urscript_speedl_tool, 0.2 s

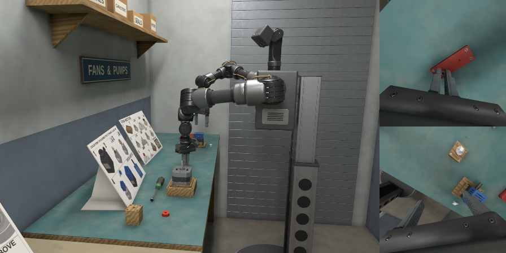R 79 358 1983, 0 100 0, -63 -1 77, 94. L -24 524 1624, 0 100 0, -82 0 -57, 9. Base. Camera 1344, 0 19 98, 100 0 0

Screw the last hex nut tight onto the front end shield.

speedl(in_tool([0.000, 0.000, 0.000, 0.00, 0.00, 0.00]), a=5) # right
rq_move(38) # right
speedl(in_tool([0.003, -0.003, -0.049, 0.00, 0.00, 0.00]), a=5) # left
rq_move(254) # left
set_base([0.000, 0.000, 0.00])
